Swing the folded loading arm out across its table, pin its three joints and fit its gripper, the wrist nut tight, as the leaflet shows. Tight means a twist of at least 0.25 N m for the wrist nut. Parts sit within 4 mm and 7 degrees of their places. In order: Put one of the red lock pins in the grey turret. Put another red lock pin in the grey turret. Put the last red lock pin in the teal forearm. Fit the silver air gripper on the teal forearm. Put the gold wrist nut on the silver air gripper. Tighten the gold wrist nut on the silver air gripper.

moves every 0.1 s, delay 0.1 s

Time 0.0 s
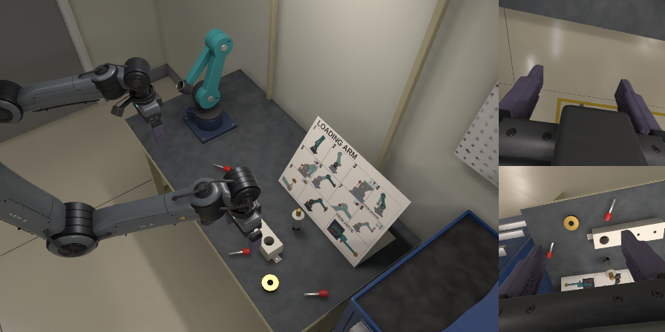C551 R489734384500600500444500583094e402685361 L419730473500600500556500417094e331687459

hold
B503500504
B510498515
B520497530
B530496543
B538495555
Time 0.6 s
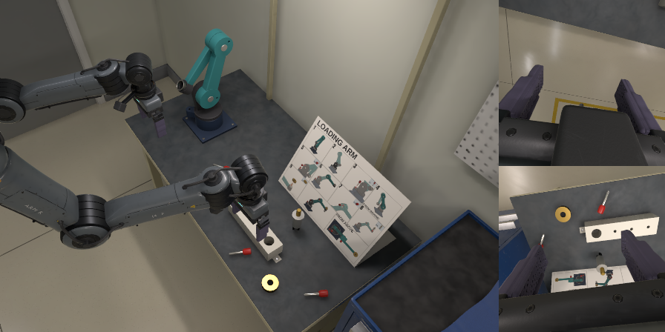C551 R495734396500600500439500579094e407686366 L420730481500600500561500421094e332687460

B543495564
B547495569
B549495571
B549495571
B545495567
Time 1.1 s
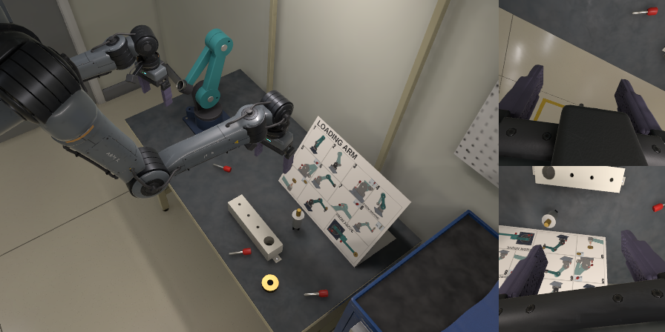C551 R512734451500600500421500561094e434685398 L418730514500600500579500439094e337687471

B540495560
B534496550
B525497538
B516498524
hold
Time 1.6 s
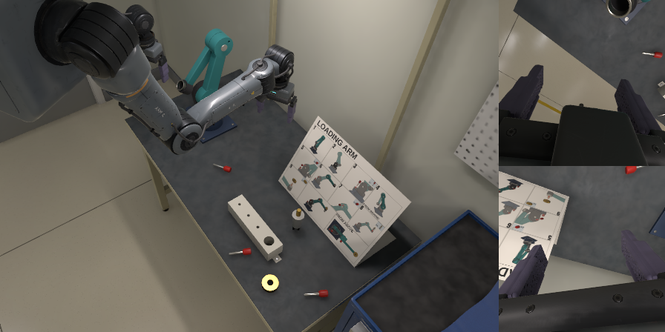C551 R515734495500600500410500545094e449685430 L410730539500600500590500455094e340687482

hold
hold
hold
hold
hold
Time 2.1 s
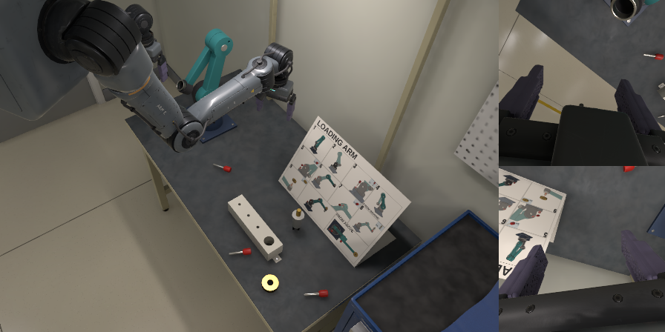C551 R515734496500600500410500544094e450685433 L410730539500600500590500456094e340687482

hold
R500502500 L500502500
R500507500e500507500 L500507500e500507500
R500514500e500516500 L500514500e500515500
R500521499e500521500 L499521499e500521500
R500525500e500521500 L500525500e500521500
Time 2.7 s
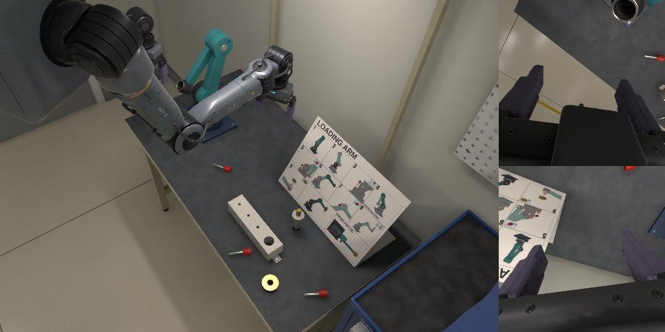C551 R515738496500600500410500544094e450689433 L410734539500600500590500456094e340690482

R500525500e500521500 L500525500e500521500
R500523500e500521499 L500522500e500521500
R500520500e500521500 L500520500e500521500
R500520500e500521500 L500520500e500521500
R500520500e500521500 L500520500e500521500
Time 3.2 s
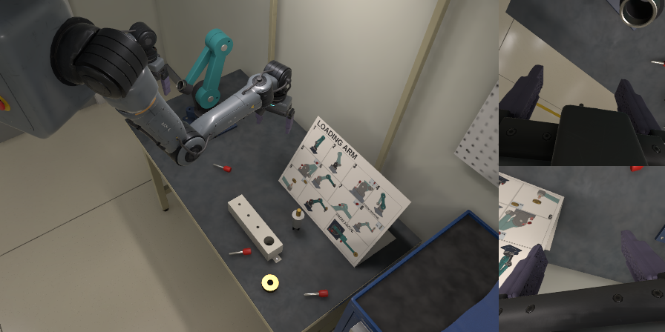C551 R515751496500600500410500544094e450700433 L410747539500600500590500456094e340701482

R500521500e500521500 L500521500e500521500
R500520500e500521500 L500521500e500521500
R500516500e500521500 L500517500e501520500
R500510500e500516501 L500509500e501516501
hold
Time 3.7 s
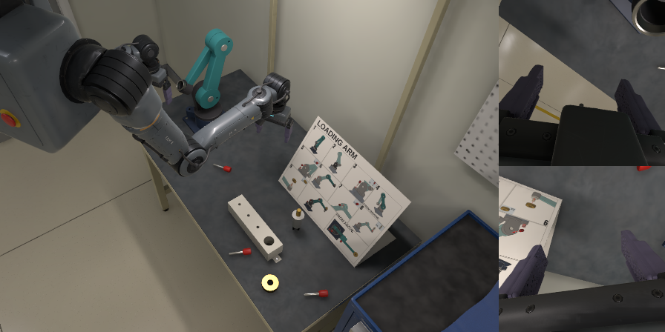C551 R515762496500600500410500544094e450712433 L409758539500600500590500456094e340713482

hold
R500500501
hold
L500501500
R501502500500498499500 L500501500501499499500
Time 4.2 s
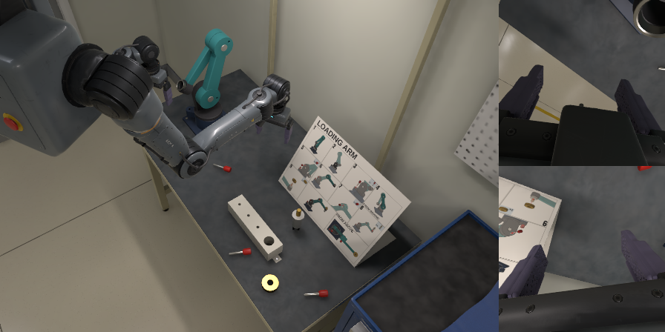C551 R515762496500600500410500544094e450714433 L410758539500600500590500456094e340715482

R501505500501494498500 L500501501503497496500
R501509500501490497500 L500502501506495493500
R501511501501486496500 L500502501508493491500
R502512502502484495500 L500502502509492490500
R501513503502483495500 L500502502509491488500
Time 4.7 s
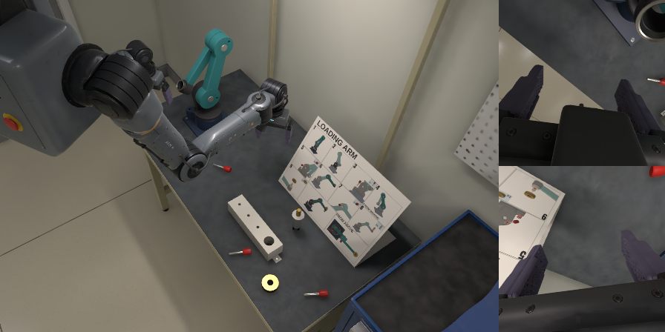C551 R515766496505600502404504528094e450714431 L410759540511599510593493464094e334716479

R499514503502483496460 L500502502508492487494
R497514503502483496460 L500501502507492487500
R496513502503482496460 L500500502507492486500
R494513502503482497500 L500501501507492485500
R492513502503482498500 L501501500506493484500
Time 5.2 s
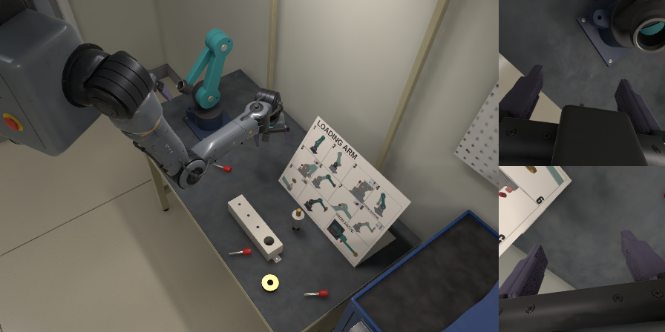C551 R514774498511599509401512495094e449715426 L410759541532591527594474477094e324719469

R491514502503482498460 L501500502506493484500
R489513502503483498465 L501500502505493484500e499497468
R487513501503483499500 L500500502504494484500
R486513501503482500500 L500500501504495484500
R485512500503482500500 L501500501503495484500
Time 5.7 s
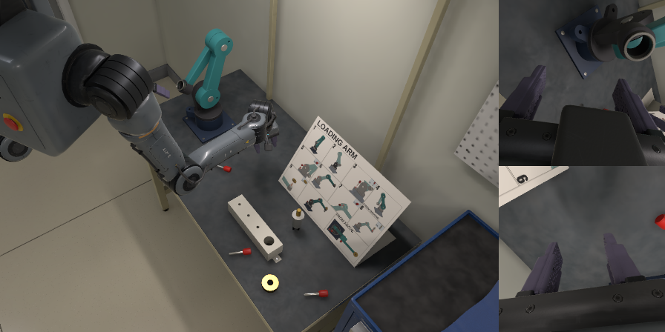C551 R508781499510598518409516463053e447716421 L410759541554575539584448485088e323718452

R483512498503483501500 L501500501502496483500
R480513497504483501500 L501500501501497483500
R479512497504483502500e490502495 L501500502500497483500
R478512496504483502500 L502499502500497482500
R477511495504483503500 L503499502500498482500
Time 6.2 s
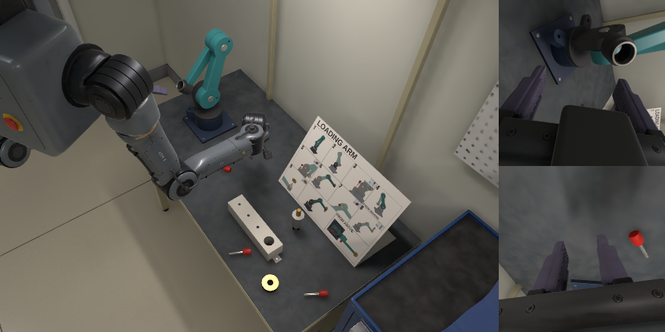C551 R498788498501596526426518436038e444717418 L411759542571554545564424489088e324716443

R476510492504483503500 L503499502499499482500
R475510491504483504500 L504499503499499482500
R473510491504483505500 L504499503498500483500
R474511491504485505500 L506499504498501483500
R477513493503488504500 L507498506497501483500
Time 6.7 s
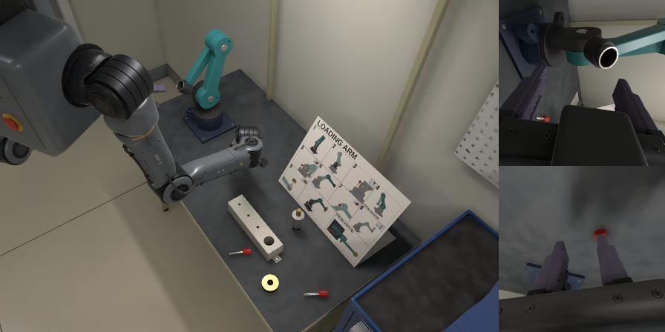C551 R484794494485594532449520417038e441718415 L413759543585528545535407493088e324716446

R482516497502491503500 L509499507497501483500
R488516501501495502500 L512499509497501483500
R494513502501498501500 L513498510497502485500
R498506501500499500500 L512498509497502488500
Re497500502 L509500507498501492500
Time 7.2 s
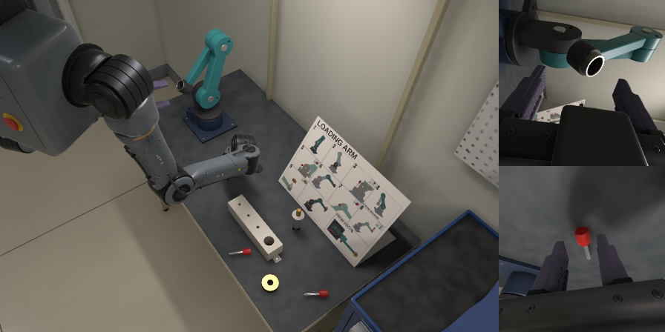C551 R476801493477592532458521412038e442718414 L419758548591504542505400499088e327718458

L505500503
hold
R500500500
R500500500
hold
R500501500 L501500501
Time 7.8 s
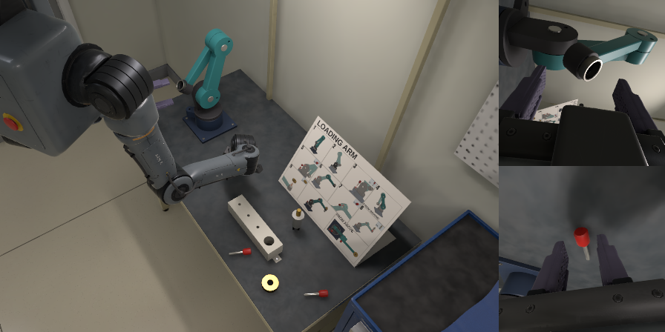C551 R476801493477592532458520412038e441718415 L421757549591500541500400500088e329718463

R499504501500499500500 L506501503
R498507503 L514501507
R497509505500499500500 L520500510
R497511506501498500500 L523500511
R497511505 L522500510
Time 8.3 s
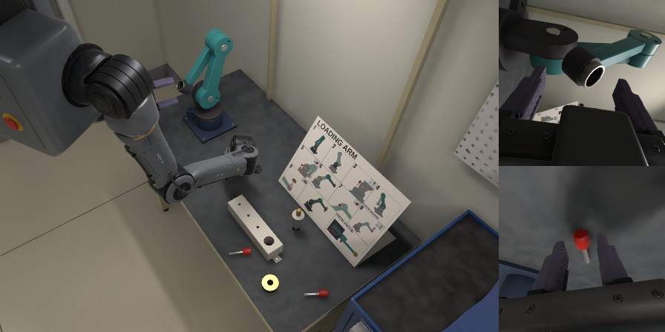C551 R475804494477592531459520411038e442718416 L426758552591500541500400500088e332718467

R497511504 L519500509
R497510503 L513500507
R498508502 L508500505
R499504501 L504500502
hold
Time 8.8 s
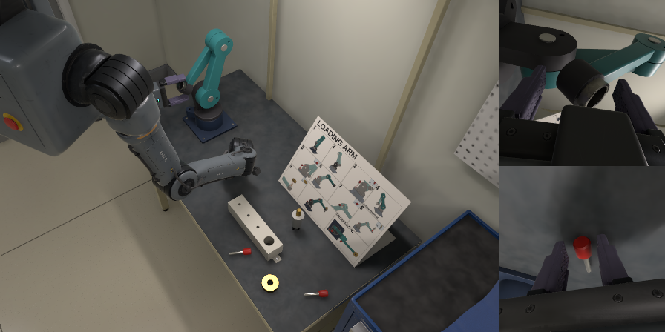C551 R474810497476592532460521411038e444717418 L435758556591500541500400500088e338716474

hold
R500500500500500500462 L500500500500500500460
L500500500500500500460
L500500500500500500460
hold
L500500500500500500460
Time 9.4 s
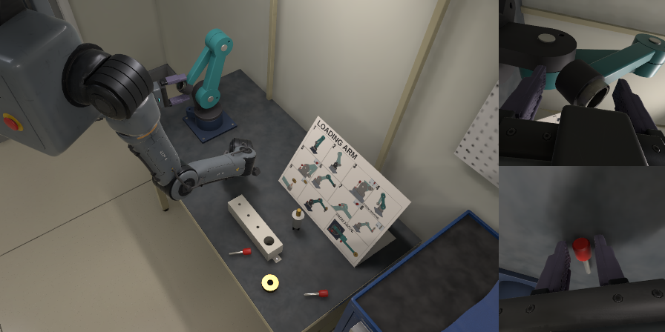C551 R474810496477592532460521411026e444717418 L436758556591500541500400500081e338716474

L500500500500500500460
R500499500 L500502499500500500490
R500494500 L502502495500501500490
R499488500 L505501490500502500490
R499485499500499499500 L509502483500503500500
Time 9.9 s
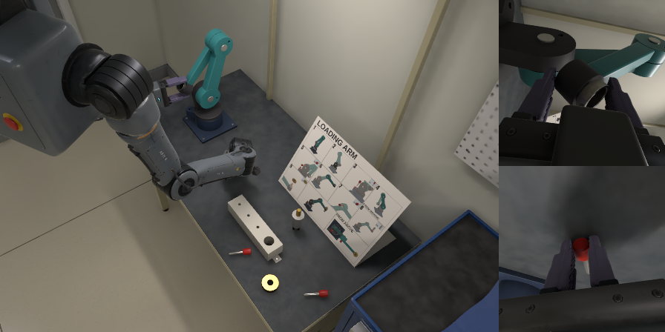C551 R474809497477592532460521411021e444717417 L436757556591500541500400500064e338716474

R499483497500497498500 L513502477500504500500
R500483495502495497500 L517502476500505500500
R500484496503493495500e492502490 L520501477499505500500
R499487496504491493500 L523501480499505500500e503500502
R498489497505489492500 L525502482499505500500e504499507
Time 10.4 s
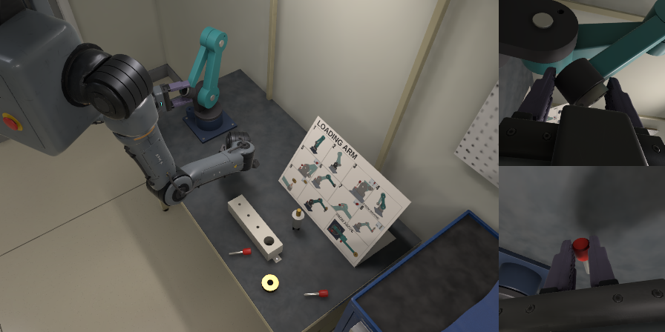C551 R473800496479592533468525409021e441718413 L440757548593500537500400499065e339716471

R499491496505489490500 L526501486499505500500
R500491497504490490500 L528502489499505501500
R499491497504490490500 L528502493499504501500e508496516
R500491498504490490500 L528502496499504501500
R500493498504492491500 L526502500499504501500
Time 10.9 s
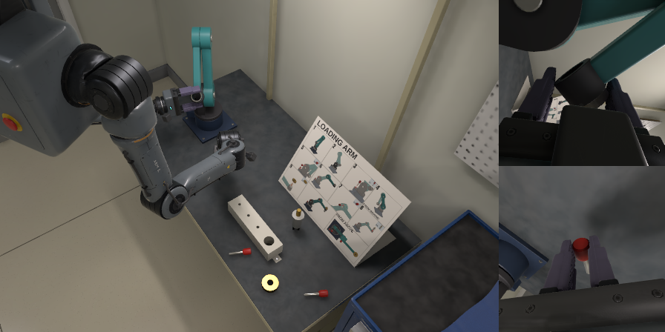C551 R471795494489592537492536407021e439718402 L451757542595499530499400499065e341715475

R500495500503494493500 L524502502499504501500e511493522
R500497500502497496500 L521502504e510493522
R501498501501499499500 L517502505500502501500e511492519
L513502505500502501500
L509502504
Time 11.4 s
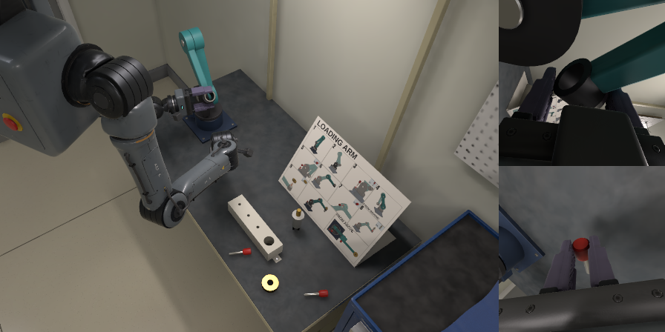C551 R470793494495592540505540409021e440717396 L461757541597499525499400500065e347712485

L503502503
L499502502499499501500
hold
hold
hold
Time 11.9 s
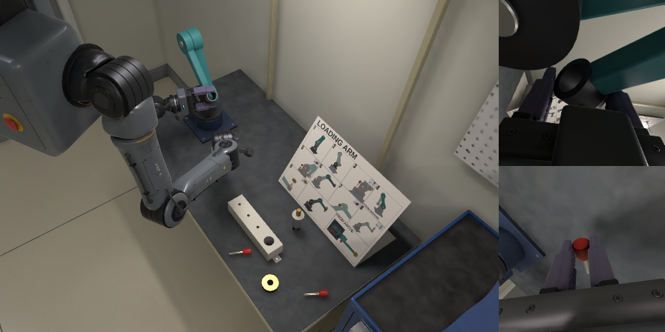C551 R471792494495592540505540409021e440717396 L462757542597499524499400499064e348712486

hold
L499502502499500501518
hold
hold
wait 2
L500500499
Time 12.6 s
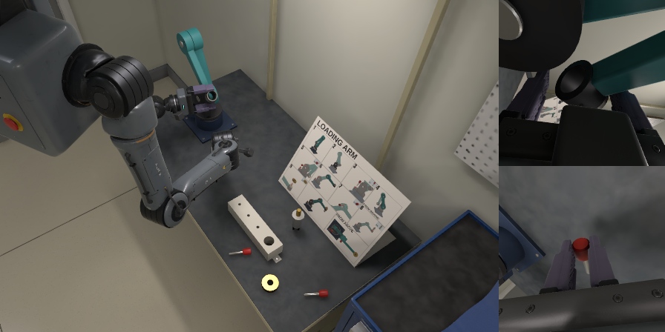C551 R470793494495592540505540409021e440717396 L462758542597500525500400499083e348711486

L499500499
L491500497
R499499501 L482500495
R495490504500499500500 L472499493501501501500
R491478509501499500500 L467495492502502501500
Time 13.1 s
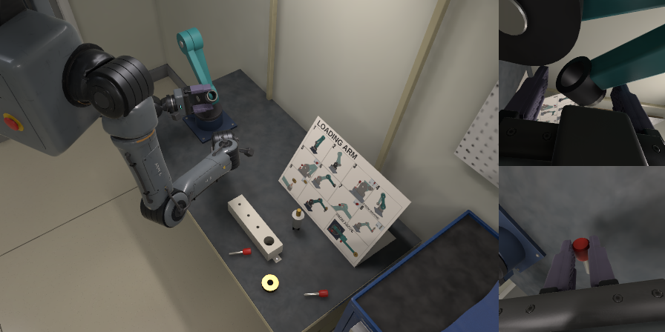C551 R471792494495592540505540409021e440717396 L458758541597500524500400500082e344714483

R487467515502498499500e490502506 L467489496504503502500e466509486
R483460519502497499500e487503511 L471483500506506504500
R479460524503496499500e489503515 L478477506508508506500
R476464528503495498500e491503517 L484473512510509507512
R471471531503495497500e495502515 L490472515511509508500
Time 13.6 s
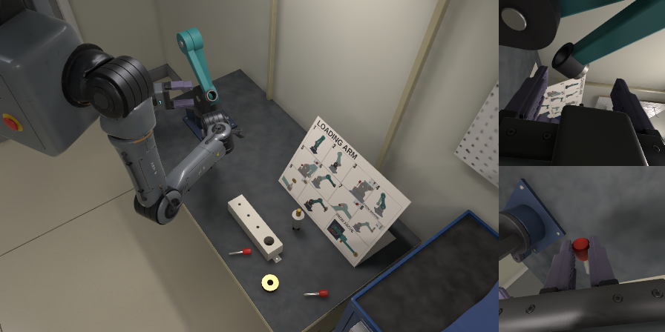C551 R462775503494590543510543410021e435718400 L442750540599505516507401491082e327718478

R466478534504494497500e502501512 L492473517512509509500
R463484535505493495500e513500509 L492474517512509510500
R461490535505492493500e523499509 L492474518512508511500
R460494534505491491500e532496513 L490475517512506511500
R461497533506490489500e537494520 L488477517512505512500
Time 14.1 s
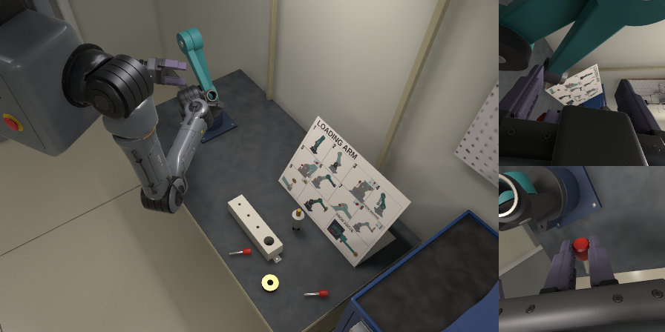C551 R444763521496587548525548416021e439718407 L437736549598521503520408466094e319715492

R465498529506490488500 L487479516512505512500
R470499526506491487500 L486479516512504512500
R475497523506491485500 L486479517512503512500
R480496520506491485500 L487481518512502512500
R486494518506492485500 L490481521512502511500
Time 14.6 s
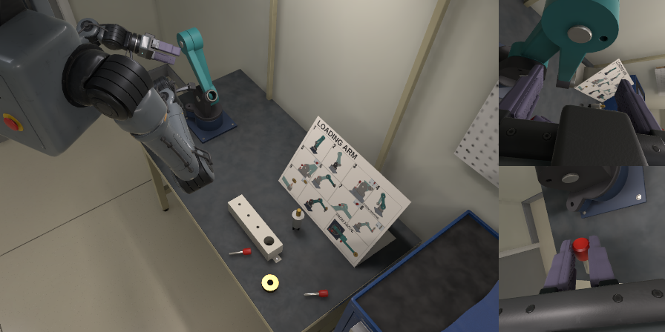C551 R426762537508582557551546427021e458713423 L430724559591541503536425444094e314709506

R490493517506492484500 L493482523511501511500
R494491517506492484500 L497485523510500510500
R496490516506493484500 L501488520508500507500
R499491514507494484500 L502493512504500504500
R502493514507494484500e503482530
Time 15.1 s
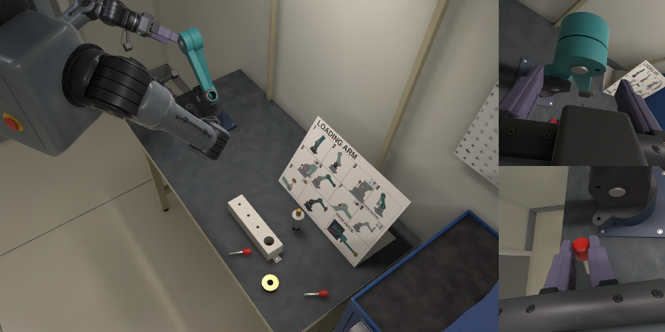C551 R421757547522570568573535441021e467704443 L427715570582556512547445431094e315701519

R505495515507494484500
R507499515507494484500
R510505517507495484500
R512512517507495485500
R513521516507495487500
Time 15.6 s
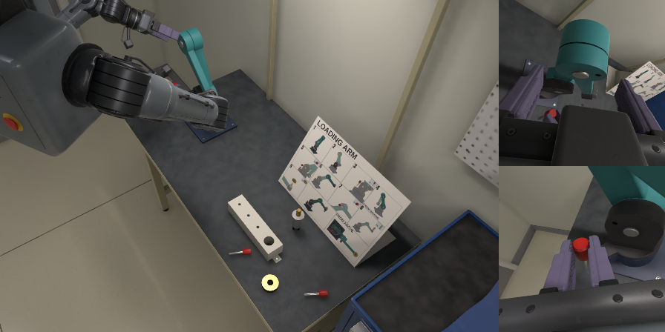C551 R425756556533552579587516453021e466695458 L427714571581557512548447430094e316700520

R515529516507496488500 L500500500
R513530514505497490500
R510527511504497492500
R506517505
R502507500500500499500
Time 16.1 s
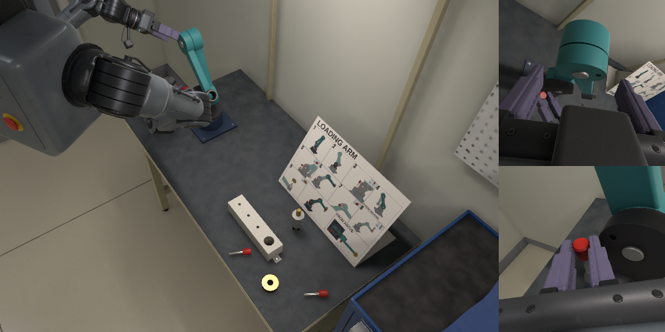C551 R432770564536535587592501461021e453698462 L427714572581557512548447430094e316700520

hold
hold
hold
hold
hold
hold
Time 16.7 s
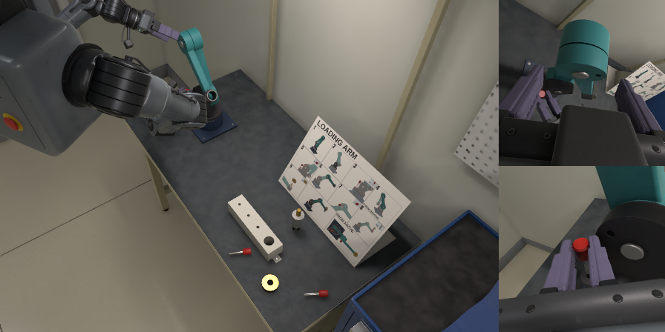C551 R433771564536534587592501461021e452699462 L427714571581557512548447430094e316700520

hold
R499503500
R499507500
R499509501
R500510500
R500510500
R500512500
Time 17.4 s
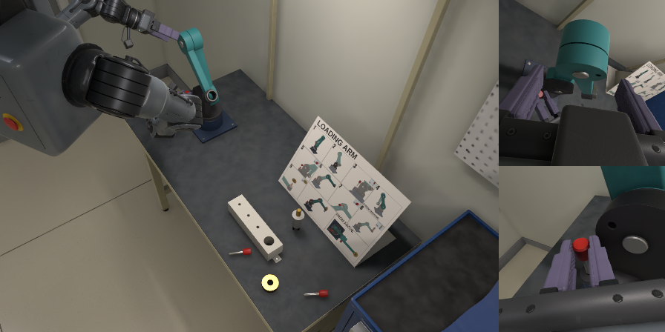C551 R432775564536534587592501461021e448700462 L427714571581557512548447430094e316700520

R500515500
R499516500
R500515500
R500514500
R500511500
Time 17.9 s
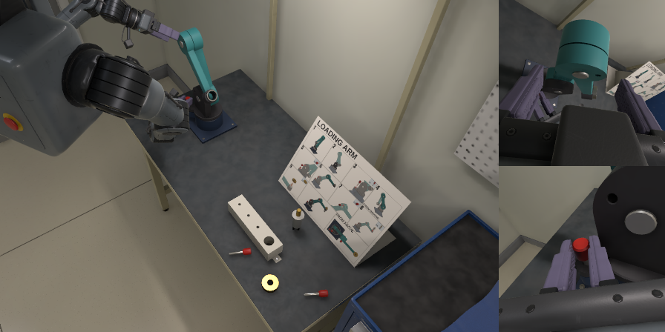C551 R432783564536534587592501461021e438703461 L427714571581557512548447430094e316700520

R499508500
R500504500
hold
hold
R500502499499500500516
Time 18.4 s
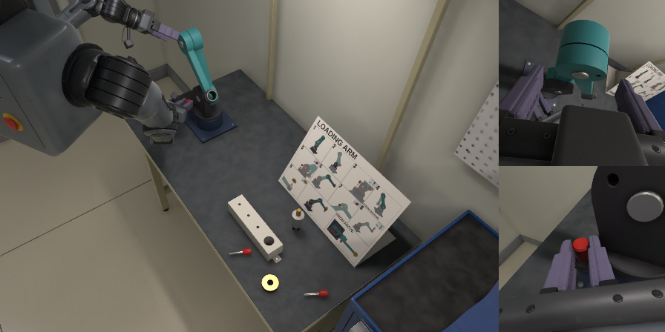C551 R433786565537534587592501461021e431704460 L427714572581557512548447430094e316699520

hold
hold
hold
hold
hold
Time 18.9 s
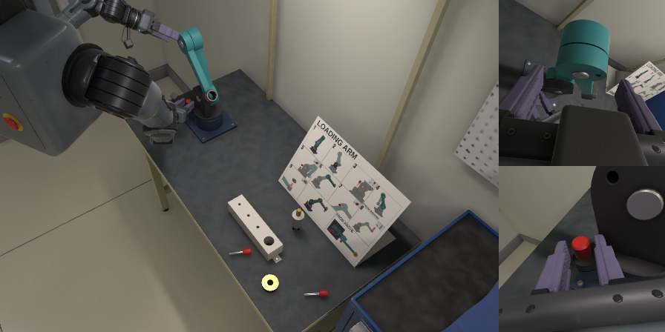C551 R433786564537534587592500461037e431704460 L427714571581557512548447430094e316700520

R500499500
R498494495
R496488488
R499486479499500502500
R501487471498501504500
